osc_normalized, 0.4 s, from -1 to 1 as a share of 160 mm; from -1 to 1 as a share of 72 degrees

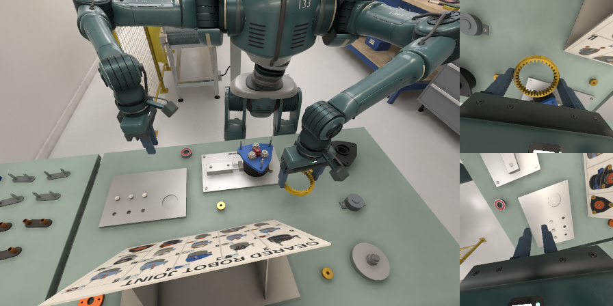R 450 -347 192, 1 0 -100, 100 7 1, 22. L 501 52 122, 0 1 -100, 26 -97 -1, 87. Base. Camera 825 -118 605, -65 -3 -76, -4 100 -1

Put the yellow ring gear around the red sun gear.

[-0.002, -0.001, 0.003, 0.000, 0.000, 0.000, 0.60, -0.374, -0.313, 0.163, -0.007, -0.002, 0.018, -0.40, 0.000, 0.000, 0.000]
